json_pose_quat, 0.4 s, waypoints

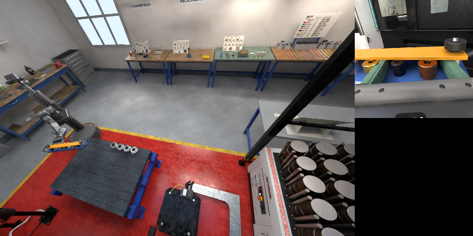R 990 41 210, 92 -39 3, -39 -92 0, 97. Base. Camera 2472 787 1317, -53 35 -77, 66 75 -11
{"arm": {"position": [0.990, 0.041, 0.210], "rotation": [0.141, 0.683, -0.140, 0.703], "gripper": 0.097}, "base": [0.000, 0.000, 0.000]}

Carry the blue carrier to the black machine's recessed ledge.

{"arm": {"position": [0.991, 0.040, 0.228], "rotation": [0.098, 0.641, -0.185, 0.738], "gripper": 0.102}, "base": [0.007, -0.010, 0.000]}
